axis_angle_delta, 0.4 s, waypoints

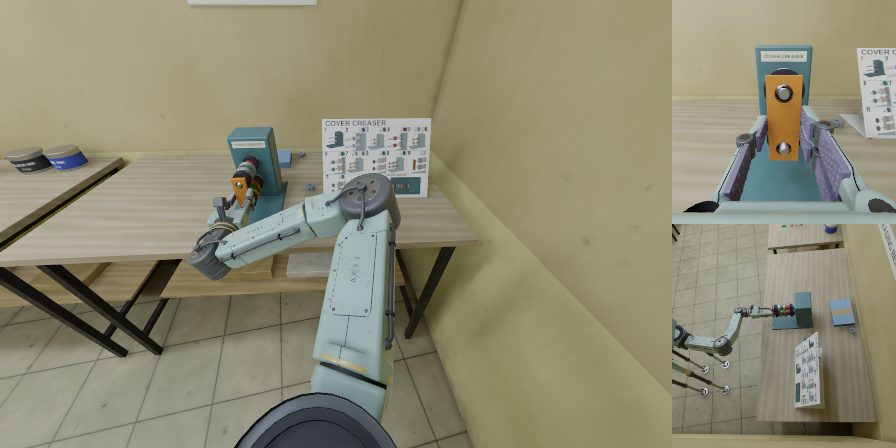R 855 149 132, 99 -14 0, -14 -99 0, 39. Base. Head -12 40. Camera 239 -17 509, 75 -15 -64, -20 -98 0

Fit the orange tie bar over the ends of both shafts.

position: 1.1 -0.2 0.1; rotation: -0.25 -0.97 -0.07 0.1; gripper: 2.8
